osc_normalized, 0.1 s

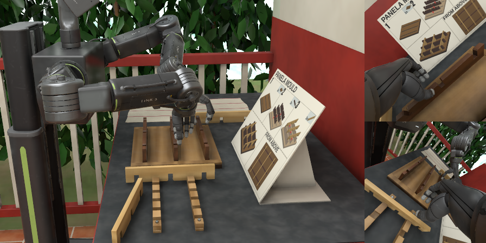R 419 -292 937, 0 0 -100, -12 99 0, 28, tips 13 19 105, 18 59 106, 3 59 106, -11 60 102, -23 62 92. L 482 -17 892, 5 -11 -99, -100 1 -5, 28, tips 13 -19 104, 18 -60 106, 3 -59 106, -10 -60 102, -23 -61 92. Base. Camera 480 -1431 1392, -4 94 -34, 100 4 -1

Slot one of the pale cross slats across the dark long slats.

[0.000, 0.000, 0.000, 0.000, 0.000, 0.000, 0.30, 0.000, 0.000, 0.000, 0.000, 0.000, 0.000, 0.000, 0.000, 0.000, 0.000, 0.000, 0.000, 0.000, 0.000, 0.000, 0.000, 0.000, 0.000, 0.000, 0.000, 0.000, 0.30, 0.000, 0.000, 0.000, 0.000, 0.000, 0.000, 0.000, 0.000, 0.000, 0.000, 0.000, 0.000, 0.000, 0.000, 0.000, 0.000, 0.000, 0.000]
